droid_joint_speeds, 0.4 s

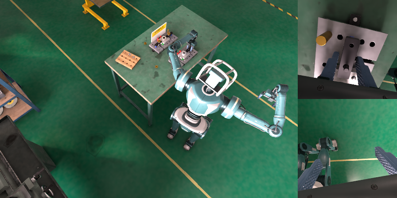R joints 41 101 -6 118 -64 115 -151, 269 -419 266, 0 0 -100, 0 -100 0, 110. L joints 92 51 -95 66 -88 88 4, 554 401 70, -1 0 -100, -18 -98 0, 36. Torso joints 325. Base. Camera -819 -41 1668, 36 25 -90, 57 -82 0

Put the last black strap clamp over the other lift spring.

[0.00, 0.00, 0.00, 0.00, 0.00, 0.00, 0.00, 0.00, 0.08, 0.02, 0.03, 0.02, 0.01, 0.08, 0.04, 0.68, 0.000, 0.000, 0.000, 0.000]
